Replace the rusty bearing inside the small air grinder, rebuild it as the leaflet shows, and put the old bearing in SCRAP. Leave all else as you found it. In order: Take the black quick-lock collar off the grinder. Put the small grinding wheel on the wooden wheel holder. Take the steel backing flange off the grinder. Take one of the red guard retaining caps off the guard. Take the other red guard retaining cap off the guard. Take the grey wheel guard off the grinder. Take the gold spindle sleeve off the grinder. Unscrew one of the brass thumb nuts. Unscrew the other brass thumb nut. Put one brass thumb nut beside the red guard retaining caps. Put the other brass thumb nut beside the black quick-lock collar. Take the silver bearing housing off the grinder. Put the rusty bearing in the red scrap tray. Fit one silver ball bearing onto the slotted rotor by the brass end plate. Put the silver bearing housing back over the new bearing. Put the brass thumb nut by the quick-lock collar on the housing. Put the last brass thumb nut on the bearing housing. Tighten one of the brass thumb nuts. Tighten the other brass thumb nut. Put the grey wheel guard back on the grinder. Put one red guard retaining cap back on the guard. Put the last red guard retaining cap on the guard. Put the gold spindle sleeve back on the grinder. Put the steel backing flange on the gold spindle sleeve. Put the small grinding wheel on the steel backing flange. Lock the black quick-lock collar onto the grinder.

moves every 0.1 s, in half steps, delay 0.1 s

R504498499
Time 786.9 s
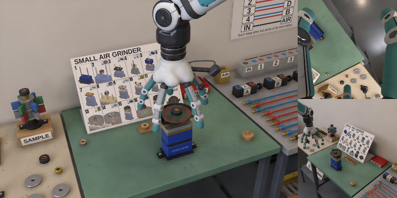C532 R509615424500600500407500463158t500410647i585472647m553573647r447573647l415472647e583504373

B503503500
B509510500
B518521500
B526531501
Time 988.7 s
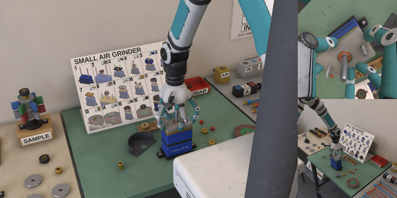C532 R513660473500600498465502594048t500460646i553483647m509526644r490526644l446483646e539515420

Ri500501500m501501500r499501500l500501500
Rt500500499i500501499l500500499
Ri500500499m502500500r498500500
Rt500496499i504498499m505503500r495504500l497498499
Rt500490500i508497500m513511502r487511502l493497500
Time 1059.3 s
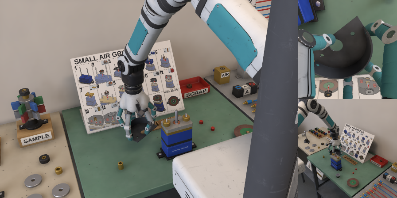C532 R479666483500600500423500563062t500454647i558477647m520529646r480529647l437481647e522530425

R543402494499506498500
R553416492499518498500
R556430490500530500500
R560446489500534500500
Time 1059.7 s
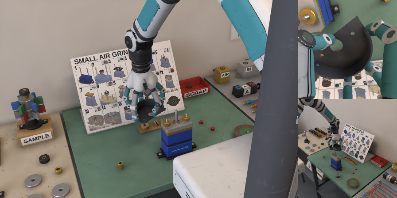C532 R490648481500600500431500573062t500454647i558477647m520529646r480529646l437481647e531517418

R561454491500536500500
R563462492500536500500
R565468491500536500500
R563480490500532500500
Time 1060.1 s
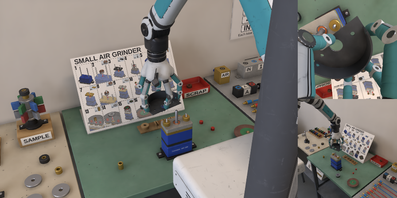C532 R503640480500600501453499588062t500454647i558477647m520528646r480529646l437481647e539509413

R556494490500526500500
R538518493500518500500
R518538497500510500500
R506542500
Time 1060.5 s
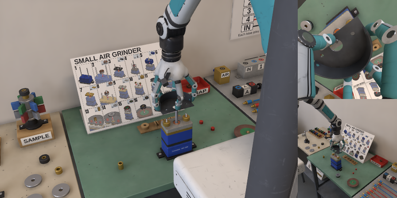C532 R511644478499600501466499594062t500454647i558477647m520528646r480529646l437481647e542509413

R502530499
R501514497500500500500
hold
hold
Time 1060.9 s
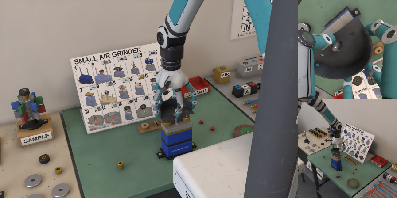C532 R510649478499600501466499594062t500454647i558477647m520528646r480529646l437481647e541511416

hold
R504502499
R504506499
R504508499
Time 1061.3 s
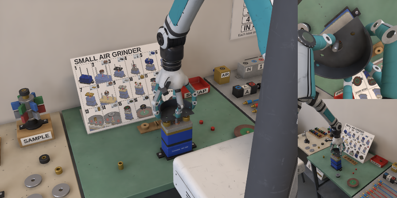C532 R511650478500600501466499594062t500454647i558477647m520528646r480529646l437481647e540511416

R502506499
hold
hold
hold
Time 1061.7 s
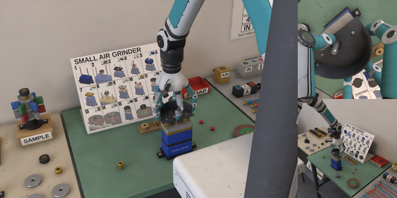C532 R510651478500600501466499594062t500454647i558477647m520528646r480529646l437481647e540512417

R504500499
R504504499
R502506499
R502506499
hold
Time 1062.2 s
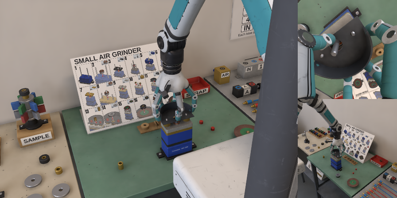C532 R510652479500600501466499594062t500454647i558477647m520528646r480529646l437481647e540513418

hold
Rt500502500i493508499m503503502r497502501
Rt500504500i491512498m505505502r495503501
Rt500505500i507501501m508510501r492509500l490497500
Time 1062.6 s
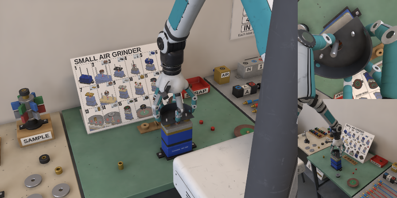C532 R511653478499600501466499594063t500454647i559480647m521529647r479530647l438481647e540513418

Rt500506500i509493500m509512501r490514502l487495499
Rt500506499i511484499m508512500r491514501l484494497
R502500499i510488499m508512500r491514501l490496498
Rt500504498i505496500m508512499r493511499l499500500
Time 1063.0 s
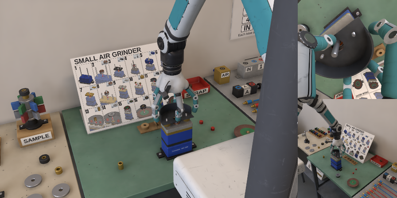C532 R511653478500600500466499594083t500456647i567473647m530542648r469543648l425477646e540513418

Rt500503497i501502501m508511498r493510498l504501502
Rt500502497
Rt500501498i498502500l503501501
Rt500501500
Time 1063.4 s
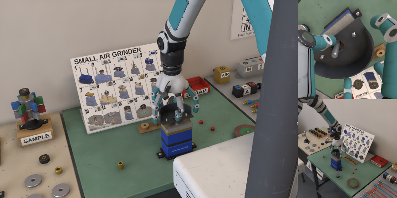C532 R511653478500600500466499594101t500455645i570473648m538553646r462554647l427477647e540513418

Rt500501502i499501500
R502498499501500502500t500502503
R502500499t500503503
Rt500505502
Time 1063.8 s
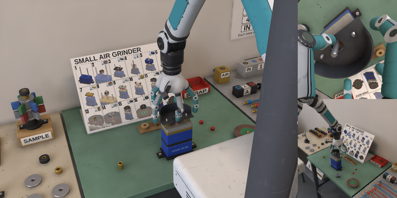C532 R511653478499600501466499594103t500455647i569474648m539554646r461555646l428477647e540513418

Rt500506499
R503500501t500506497
R503494501t500505494
R501486502t500502494
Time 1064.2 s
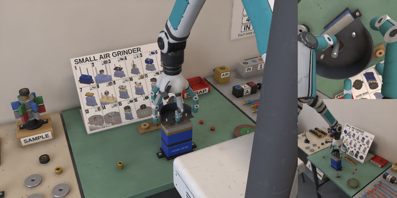C532 R511652478499600500466500594103t500456647i569474648m539554646r461555646l428477647e540513418

R501482502t500502494
R503480501t500504496
R504472499t500502501i501500500
R503462497t500501505
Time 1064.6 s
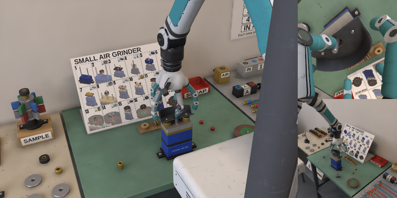C532 R510648479499600501466499594101t500458642i569474648m539554646r461555646l428477647e541510415

R503462497t500503507
R504468499t500498505i501501500
R502482499t500497501i501502499m500500501
R502492499t500496499i502502499
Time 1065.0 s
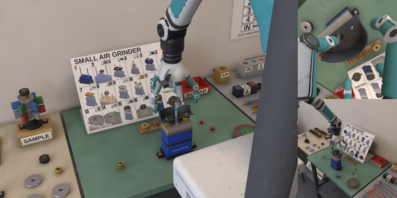C532 R510642478499600501466499594102t500457648i570475647m539554646r461555646l428477647e543508412

Rl500499500
Rt500499499r499500500
hold
Rm501500500
hold
R504500499
hold
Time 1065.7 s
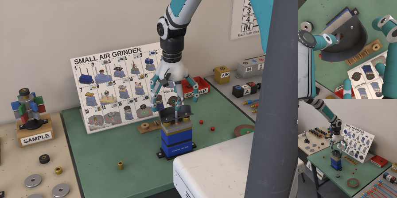C532 R510642478499600501466499594103t500455647i571476647m540554647r460555646l428476647e543508412

hold
hold
R516484507500510500500t500504500i541487482m498498500r502497500l459487482
R532470515500520500500t500507500m496495500r504494500
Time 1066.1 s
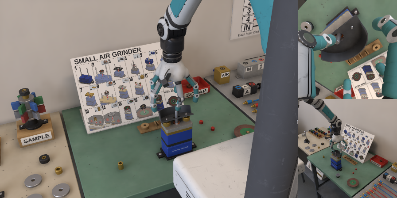C532 R511641479499600501469499595103t500456647i579474646m540554647r461554646l420474646e543507412

R559476528500532500500t500510500m494492500r506491500
R578492540500544500500t500511500m493491500r507490500
R590512546498554501500t500511500m493490500r507490500
R590528546500558500500t500511500m493490500r507490500
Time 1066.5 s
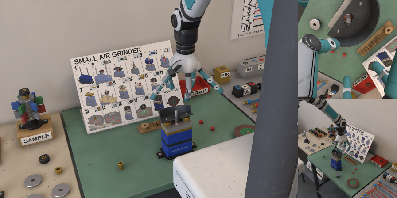C532 R526639487499600500499500600078t500468647i612463629m532545647r468544646l387464629e549508414

R586546543500562500500t500506500i501500500m493490500r507491500
R578558540500564500500t500506500m493490500r507491500
R567572533499564498500m493490500r507491500
R557582529499562498500m493490500r507490500
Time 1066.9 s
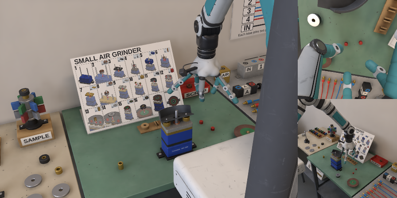C532 R543652495499600500545501590054t500477647i613463629m524533647r476533647l387463629e555515426

R546590523502560499500m493490500r507490500
R536594516502558499500m493490500r507490500
R523594508502550499500m493490500r507490500
R513586506502542499500t500504498m498498499r502498499l501500501
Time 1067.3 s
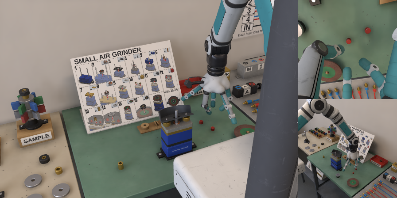C532 R550672500499600500577501563035t500478647i613463629m517522647r484522647l387463629e557528438

R506566500500528500500t500513493i497501503m494492495r506492495l504501504
R504544499500516500500t500499500i500501500m498498500r501498500l501500500
R501522497t500501500m497497499r502497499
Rt500505497i498501501m495494497r505494497l501500501
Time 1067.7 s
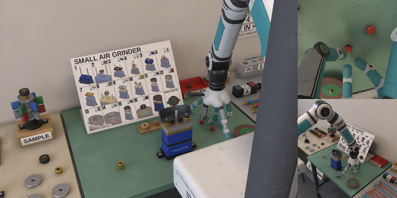C532 R551683500500600499586501551025t500482645i611465631m513518646r487518645l390464632e557536443

R499498498t500516491i496501504m491487492r509488492l503501503
Rt500494503i503498497m501501502r499501502l496499496
Ri506497494l496499496
Rt500486507i505498496
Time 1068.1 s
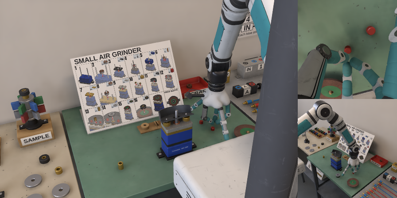C532 R551683500500600500586501551019t500483645i611464631m510514645r489514644l390464632e557536443

Ri502499498l497499497
R499498498
Ri501500499
hold
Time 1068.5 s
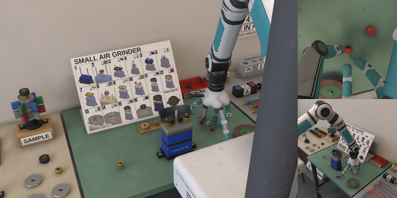C532 R551683500500600500586501552027t500478647i612463630m513517647r487517646l387463629e557536443

hold
R499512498502500499500
R496526500
R497528499
R500520500
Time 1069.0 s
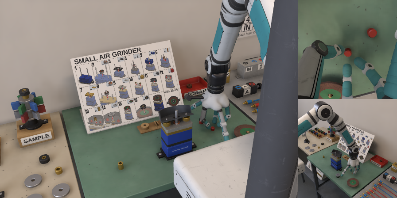C532 R550687500500600500586500552027t500478647i613463629m513517647r487517646l387463629e556539444

R502510499
hold
hold
Rt500502500m499499500r501499500
Rt500506500m497496500r503496500
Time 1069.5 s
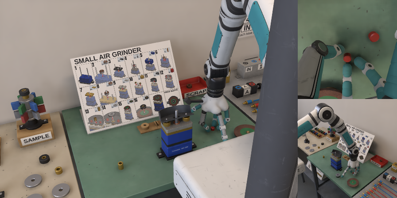C532 R550689500500600500586500552027t500478647i613463629m513517647r487517646l387463629e556540445

Rt500509500m495493500r505494500
Rt500505500m497496500r506492500
Rt500505500m497495500r503496500
Rt500504500m497496500r503496500
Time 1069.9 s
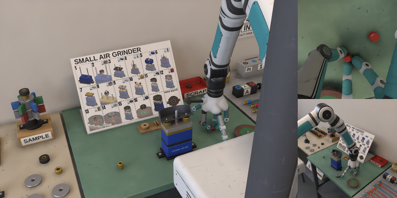C532 R550689500500600500586500552014t500485647i613463629m509512647r491512647l387463629e556540445

Rt500505498i499500501m497497498r501498498l501500501
Rt500508495i495502505m496495496r503495496l504502504
Ri494502505m496495495r504495495l506502505
Rt500509495i494502505m495493496r505493496l506502505
